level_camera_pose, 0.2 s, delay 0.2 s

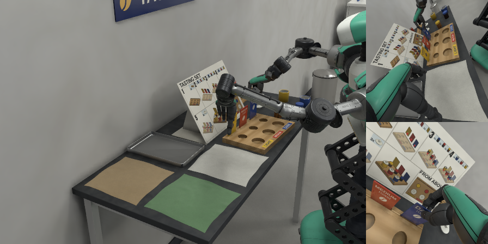R 325 728 1823, -8 99 6, -82 -10 57, 0, tips 15 41 124, 23 55 125, 6 55 125, -10 43 56, -22 42 51. L 160 654 1374, 0 100 0, -16 0 -99, 96, tips 15 12 123, 21 -106 124, 4 -106 125, -13 -107 122, -28 -104 102. Base. Camera 1676, -1 42 91, 100 3 0
R581682706492599506418490557000t500500500i500500500m500500500r500500500l500500500 L540664593500600500484500401096t500500500i500500500m500500500r500500500l500500500 B500500500

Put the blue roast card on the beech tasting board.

R581683706t502514495i499493497m499493497l501499501
